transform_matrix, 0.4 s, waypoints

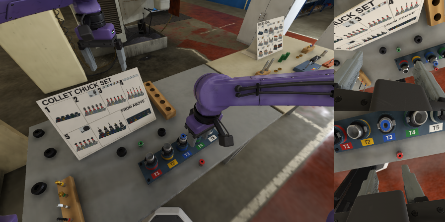R 359 -106 1071, 0 0 -100, 52 -86 0, 45. L 549 200 1233, 0 0 -100, 0 -100 0, 94. Base. Head 0 49. Camera 129 -1 1475, 66 0 -75, 0 -100 0
right matrix: 0.856 0.517 0.000 0.359 0.517 -0.856 -0.002 -0.106 -0.001 0.002 -1.000 1.071; gripper: 0.045
left matrix: 1.000 0.003 -0.004 0.549 0.003 -1.000 -0.003 0.200 -0.004 0.003 -1.000 1.233; gripper: 0.094
base: 0.000 0.000 0.000
head: -0.001 0.849

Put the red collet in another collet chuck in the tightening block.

right matrix: 0.856 0.517 0.000 0.359 0.517 -0.856 -0.003 -0.105 -0.001 0.003 -1.000 1.071
left matrix: 1.000 0.003 -0.003 0.549 0.003 -1.000 -0.003 0.201 -0.003 0.003 -1.000 1.233
base: 0.000 0.000 -0.143
